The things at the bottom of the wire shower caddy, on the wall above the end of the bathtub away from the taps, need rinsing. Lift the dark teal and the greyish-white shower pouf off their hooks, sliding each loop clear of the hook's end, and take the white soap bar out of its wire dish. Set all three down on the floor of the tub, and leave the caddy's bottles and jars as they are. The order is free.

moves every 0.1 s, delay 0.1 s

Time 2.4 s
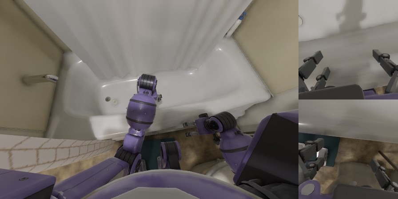C568 R574662266500600500599500515128e599593185 L499656308500600500599500515128e478615229 E491568

hold
E494491
E480469
E459437
E437404
E420378
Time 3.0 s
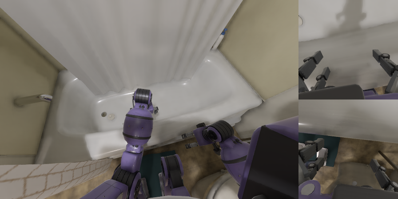C562 R571664269500600500598500522128e602595191 L494658306500600500598500522128e479617226 E487561

E410362
E408358
E414368
E428390
E449422
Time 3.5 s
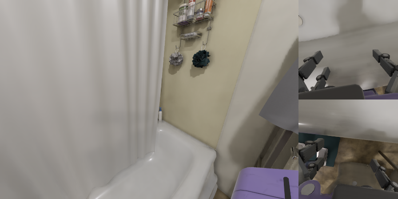C517 R545681292500600500574500567128e610611239 L459675286500600500574500567128e485634209 E458517

hold
hold
hold
hold
hold
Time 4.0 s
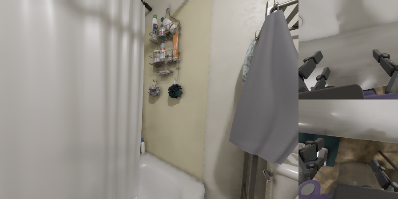C505 R535686298500600500565500576128e607616254 L451680281500600500565500576128e488639207 E450505

hold
hold
R500499500 L500499500
R500497500 L500496500
R500493500e502492503 L500492500e502491501
R500488500e502486504 L500488501e503484500
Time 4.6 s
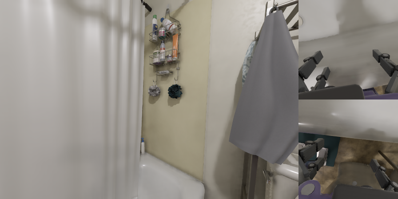C505 R535685298500600500565500576128e607616254 L451679281500600500565500576128e488639207 E450505

R500485500e502483504 L500485501e503480500
R499482500e502482503 L499482499500500500500e503478500
R499478501e502480503 L499478500e503476500
R500475501e503478503 L500474500e502475501
R500474500500500500500e503478503 L500473500e502475501
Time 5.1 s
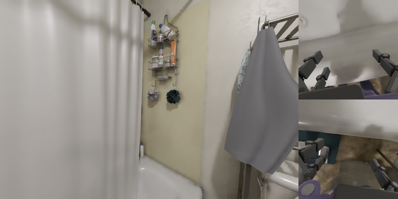C505 R532686301500600500564500576128e605619259 L448680284500600500565500576128e486640211 E450505

R500477500e502479502 L500477500e502476500
R500480500e502480501 L500481500e502477499
R500481500e501481501 L500481500e502477499
R499480500e501480501 L500480500e502477499
R499479500e501480502 L500479500e501477499
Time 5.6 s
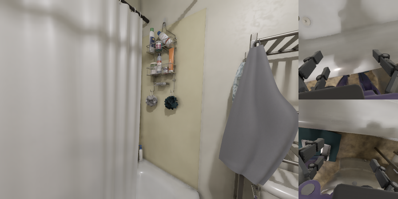C505 R529687304500600500564500576128e603621263 L444681286500600500565500576128e483640214 E450505

R500479501e502480501 L500478501e501477500
R500478501500500500500e502480501 L500478501e501478500
R500480500e502481501 L500480500500500501500e501478499
R500480500e501481501 L500480500e502478499
R500480500e501481501 L500480500500500500500e501478500
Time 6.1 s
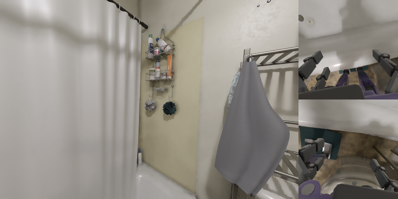C505 R525688306500600501565500576128e600623267 L442682289499600500565500576128e481639216 E450505

R500479500e502481501 L500479500e501479501
R500480500e502481501 L499480500e501480500
R500481500e501481501 L500481500e500480500
R500480500e501481501 L500480500e501479500
R500479500e501481501 L500479500e501479501
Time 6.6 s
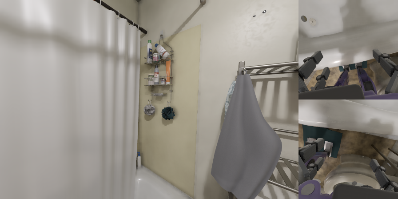C505 R523688308500600501564500576128e598624269 L439682291499600500565500576128e479639218 E450505

R499478500e501481502 L500479500e501479501
R499479500e501481502 L500479500e500480500
R500480500e501481501 L500479500e500480500
R500481500e501481501 L500480500e501480501
R500480500e501481502 L500480500e501479501
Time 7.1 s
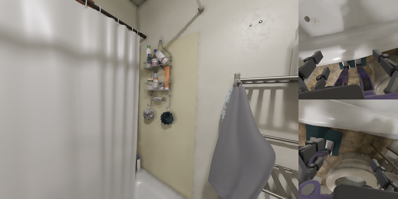C505 R521688310500600501564500576128e597624272 L437681293499600501565500576128e477639220 E450505

R500479500e501481501 L500480500e500479500
R500480500e501480501 L500480500e500479500
R501480500e501480502 L500479500e501478501
R501480500e502480502 L500480500e501478501
R500481500e501480501 L500481500e501478500
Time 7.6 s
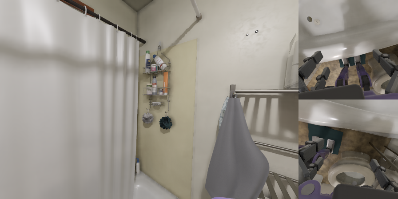C505 R519688312500600501564500576128e595625275 L435682295499600501565500576128e475639222 E450505

R500483500e500480501 L500484499e501478499
R500487499e501482501 L501488499e501480499
R501492499e501488501 L501493499e501487499
Re501494501 L501497499500500499500e501494500
R501499499
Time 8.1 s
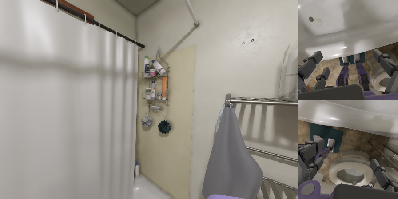C505 R517691314500600500564500576128e593625277 L433685296499600500565500576128e474637224 E450505

L500499501500500500500
hold
hold
L500499500
L497498500500500502500
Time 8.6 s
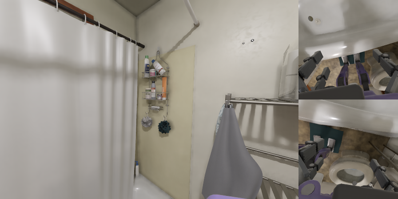C505 R517691313500600500564500576128e593625277 L433685296500600500564500576128e474637224 E450505

L483496501499498508500e490501498
L460491503499496518500e476502495
L440484504500495527500e465502492
L433476506502495531500e460500491
L440473507503496530500e463499491
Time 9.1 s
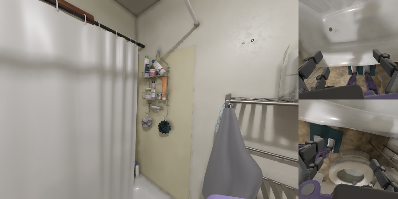C505 R517691313500600500564500576128e593625277 L413680298469595498557520580128e465638222 E450505

L457477505503498522500e473498492
L479488503502500512500e486499495
L494496502
L499499500
L500499500
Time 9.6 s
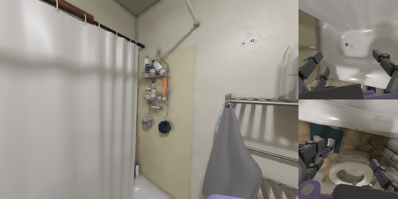C505 R517691313500600500564500576128e593625277 L398672300445583500547531582128e453637219 E450505

hold
R497493505501501501500
R491482515503504502500
R486472524505506504500
R483466529507508505500
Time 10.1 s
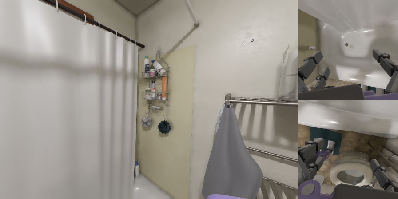C505 R514685318497600504567499574128e592625279 L398672300444583501548531582128e452637219 E450505

R482463532508509506500
R482462532508508506500
R482461532508508506500
R483461533508508505500
R484461532508508505500
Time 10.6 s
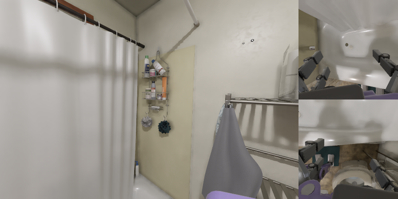C505 R505664335488597519579498562128e586627286 L398672300444583501548531582128e453637219 E450505

R485460532508508505500
R486459532509508504500
R488459532509508504500
R489459532509508504500e492484535
R490459532509508504500e504468546
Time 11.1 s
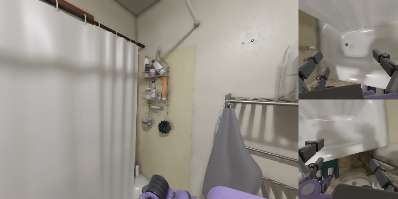C505 R497642353484592536587496548128e576627300 L398672300444583501548531582128e453637219 E450505

R492458532509507503500e508458548
R493458531509507503500e506456543
R494457530509507503500e503457538
R496457530508506503500e501459533
R497456531509506503500e501457529
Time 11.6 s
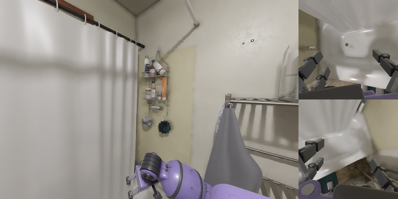C505 R493619370486583554594494534128e578606324 L398672300445583501548531582128e453637219 E450505

R498456530509507502500e496463524
R499456530509507501500e495462522
R500456530509506501500e498461519
R501455529509506501500e494467516
R502455529509506501500e492474513
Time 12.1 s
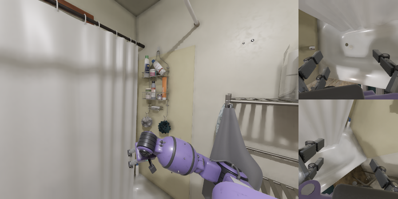C505 R493594387491573568597492521128e576584337 L398672300444583501548531582128e453637219 E450505

R503456530510506500500
R503456530510506500500
R503457531509506500500
R504458532509507500500
R505460534508506500500
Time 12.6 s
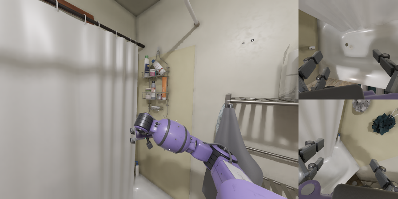C505 R494572402499561579599490509128e571570344 L398672300444583501548531582128e453637219 E450505

R506461535508506499500
R507463537508506499473
R507465539508506499500
R508467540507506499500
R508469541506505498500
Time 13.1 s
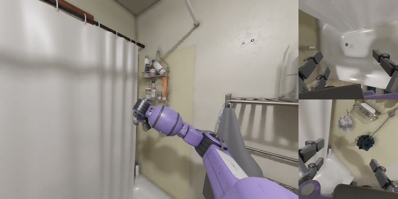C505 R498551422511550586599488495128e564558348 L398672300444583501548531582128e453637219 E450505

R509470543506505498500
R510473544506506498500
R510475544506505497500
R510477545505505497500
R509481540504504497500
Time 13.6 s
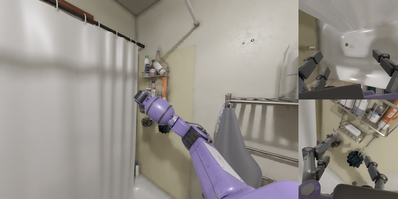C505 R504533448524540589597485481101e551552352 L398672300444583501548531582128e453637219 E450505

R507486531504503497500
R504491519503502498500
R500496508
hold
hold
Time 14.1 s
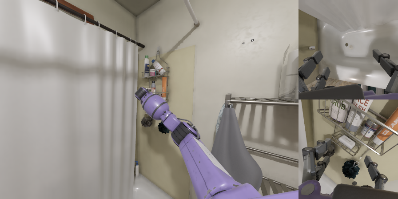C505 R507528460530536588595483475101e539548353 L398672300444583501548531582128e453637219 E450505

hold
R500500500
Re498504500
Re495508500
R500502503e492510500
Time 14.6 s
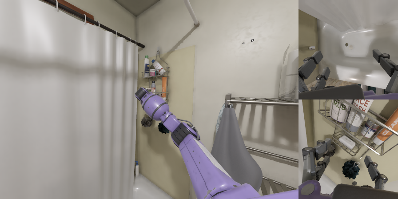C505 R507528460529536589595483476101e539549354 L398672300444583501548531582128e453637219 E450505

R502505510e489509500
R504510517
R505511521
R506511522
R505511522
